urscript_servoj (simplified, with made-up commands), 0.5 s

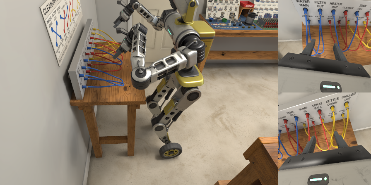R joints -7 56 35 131 58 -89 21, 405 -418 1038, 69 -5 -72, -8 -100 0, 60. L joints 75 22 -69 127 47 -100 71, 418 5 1038, 61 -21 -77, -33 -94 0, 60. Torso joints 410. Base. Camera 444 921 1590, -14 -71 -69, -99 15 4
right: servoj([-0.1285, 0.9853, 0.6159, 2.2777, 1.0204, -1.5562, 0.3614])
right: rq_move(115)
left: servoj([1.3151, 0.3915, -1.2057, 2.2098, 0.8280, -1.7526, 1.2332])
left: rq_move(115)
set_torso([0.410])
set_base([0.000, 0.000, 0.0000])

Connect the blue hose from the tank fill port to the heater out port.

halt
